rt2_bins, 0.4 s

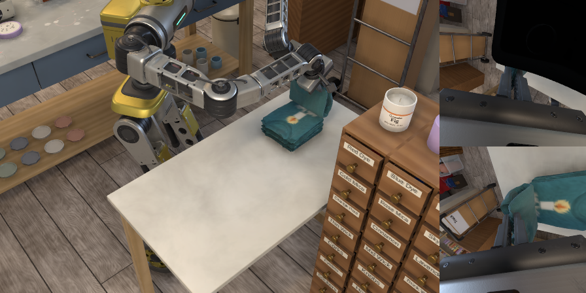R 559 23 200, 18 52 -83, -46 -70 -54, 7. L 478 72 197, 30 45 -84, -46 -70 -54, 7. Base. Camera 641 -1245 1139, -23 68 -70, 96 29 -2

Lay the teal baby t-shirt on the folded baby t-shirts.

0 116 110 121 134 124 128 238 116 110 123 134 125 128 239 128 128 128
